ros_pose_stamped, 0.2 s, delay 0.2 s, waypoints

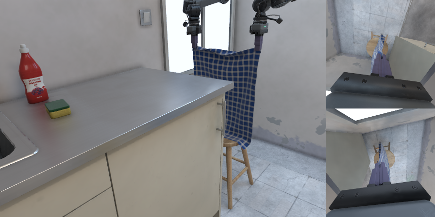R 421 -67 1003, -1 0 -100, -72 -70 0, 3. L 131 227 1008, 0 1 -100, 71 70 0, 2. Base. Camera 629 1445 1203, 1 -93 -38, -100 1 -7
right_pose: {position: {x: 0.4206, y: -0.0667, z: 1.0030}, orientation: {x: 0.921, y: -0.390, z: -0.004, w: 0.001}}
right_gripper: {position: 0.0029}
left_pose: {position: {x: 0.1313, y: 0.2266, z: 1.0079}, orientation: {x: -0.384, y: -0.923, z: -0.002, w: 0.002}}
left_gripper: {position: 0.0024}
base: {forward: 0.0000, left: 0.0000, turn_left: 0.000}

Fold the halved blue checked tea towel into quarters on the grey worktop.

right_pose: {position: {x: 0.4207, y: -0.0659, z: 1.0036}, orientation: {x: 0.920, y: -0.392, z: -0.004, w: 0.000}}
right_gripper: {position: 0.0050}
left_pose: {position: {x: 0.1324, y: 0.2273, z: 1.0079}, orientation: {x: -0.384, y: -0.923, z: -0.002, w: 0.002}}
left_gripper: {position: 0.0000}
base: {forward: 0.1136, left: 0.1297, turn_left: 0.000}
